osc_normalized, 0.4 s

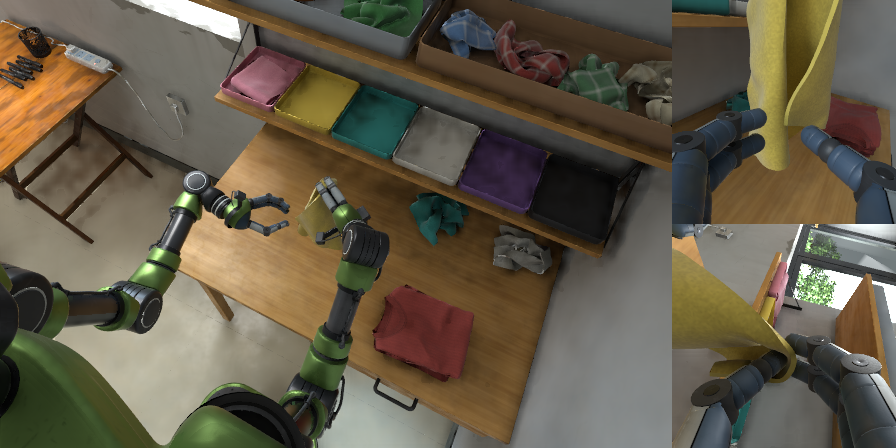R 633 -24 1186, 57 81 -10, -20 26 95, 0, tips 0 -5 146, 12 9 148, -12 9 148. L 592 85 1032, 49 -85 -17, -87 -50 0, 28, tips 0 23 145, 12 -22 147, -12 -23 147. Base. Camera 123 -305 2017, 45 22 -86, 46 -89 1

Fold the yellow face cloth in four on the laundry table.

[0.000, 0.000, 0.000, 0.000, 0.000, 0.000, 1.00, 0.000, 0.000, 0.000, 0.000, 0.000, 0.000, 0.000, 0.000, 0.000, 0.025, -0.147, -0.006, -0.003, 0.002, -0.077, 0.53, 0.000, 0.000, 0.000, 0.000, 0.000, 0.000, 0.000, 0.000, 0.000, 0.000, 0.000, 0.000]
